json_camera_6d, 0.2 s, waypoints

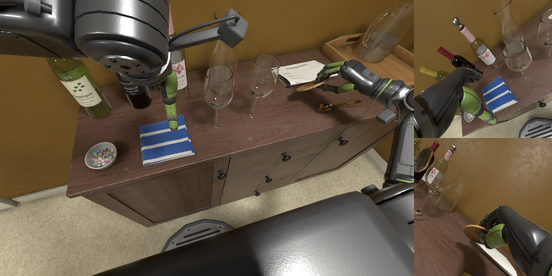R 354 -173 560, -45 -5 89, -46 -85 -28, 2, tips 15 38 123, 22 55 125, 4 56 124, -12 55 121, -28 54 109. L -79 -71 362, 0 55 83, 28 80 -53, 96, tips 15 12 123, 21 -106 124, 4 -106 125, -13 -107 122, -28 -104 102. Camera 472, 0 -55 -83
{"right": {"position": [0.354, -0.173, 0.560], "rotation": [-0.766, 0.532, -0.359, -0.458, -0.845, -0.275], "gripper": 0.002, "thumb": [0.015, 0.038, 0.123], "index": [0.022, 0.055, 0.125], "middle": [0.004, 0.056, 0.124], "ring": [-0.012, 0.055, 0.121], "little": [-0.028, 0.054, 0.109]}, "left": {"position": [-0.079, -0.071, 0.362], "rotation": [0.961, -0.231, 0.153, 0.277, 0.799, -0.533], "gripper": 0.096, "thumb": [0.015, 0.012, 0.123], "index": [0.021, -0.106, 0.124], "middle": [0.004, -0.106, 0.125], "ring": [-0.013, -0.107, 0.122], "little": [-0.028, -0.104, 0.102]}}

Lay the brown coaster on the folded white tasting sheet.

{"right": {"position": [0.364, -0.215, 0.591], "rotation": [-0.844, 0.447, -0.298, -0.382, -0.889, -0.252], "gripper": 0.000, "thumb": [0.016, 0.046, 0.120], "index": [0.021, 0.050, 0.123], "middle": [0.004, 0.054, 0.123], "ring": [-0.012, 0.055, 0.120], "little": [-0.028, 0.054, 0.109]}, "left": {"position": [-0.079, -0.071, 0.363], "rotation": [0.961, -0.231, 0.152, 0.277, 0.799, -0.533], "gripper": 0.096, "thumb": [0.015, 0.012, 0.123], "index": [0.021, -0.106, 0.124], "middle": [0.004, -0.106, 0.125], "ring": [-0.013, -0.107, 0.122], "little": [-0.028, -0.104, 0.102]}}
